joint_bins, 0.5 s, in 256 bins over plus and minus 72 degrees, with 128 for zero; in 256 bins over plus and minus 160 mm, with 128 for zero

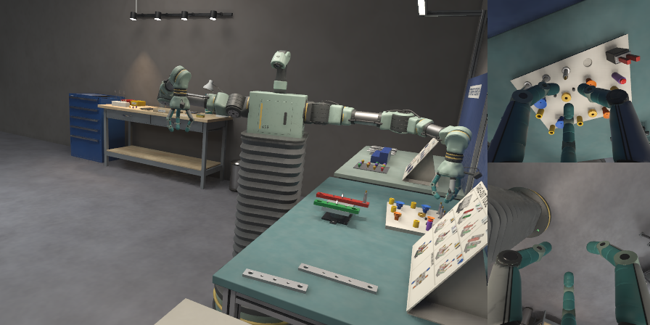R joints 134 88 -107 129 -126 142 -101, 284 -420 270, 0 0 -100, 1 -100 0, 63, tips 0 -39 147, 34 20 147, -34 20 147. L joints 97 83 -104 54 -117 103 -62, 339 738 121, -1 -1 -100, 100 0 -1, 33, tips 0 25 147, 22 -13 147, -21 -12 147. Torso joints 407. Base. Camera 1835 252 513, -95 -21 -23, -24 97 7

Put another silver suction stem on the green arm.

125 128 131 128 128 128 128 112 128 128 128 128 128 128 128 128 128 126 127 122 125 137 120 130 60 128 128 128 128 128 128 128 128 128 128 128 128 128
